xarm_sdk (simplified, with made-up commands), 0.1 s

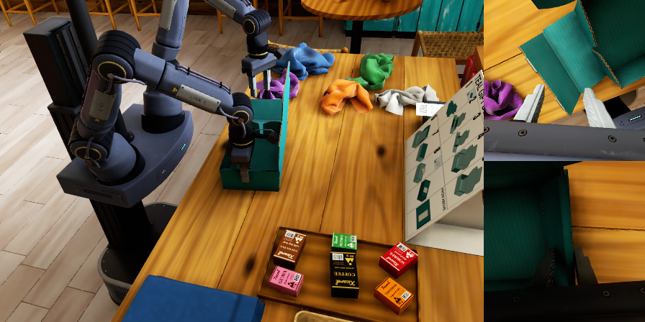R 483 -104 52, -1 3 -100, 19 -98 -4, 25. L 423 218 144, 1 -4 -100, -43 -90 4, 52. Base. Camera 842 -902 808, -33 71 -63, 93 35 -9
right.set_servo_cartesian([483.4, -103.5, 52.2, -178.0, 0.1, 11.2])
right.set_gripper_position(192)
left.set_servo_cartesian([422.6, 218.3, 143.7, 178.0, -1.5, -25.2])
left.set_gripper_position(405)
base.move(0.0, 0.0, 0.0)

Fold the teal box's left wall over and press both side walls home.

right.set_servo_cartesian([483.6, -104.4, 51.0, -178.0, 0.1, 11.1])
right.set_gripper_position(187)
left.set_servo_cartesian([418.8, 232.8, 143.6, 177.2, -1.2, -15.6])
left.set_gripper_position(382)
base.move(-0.1, -0.1, 0.0)
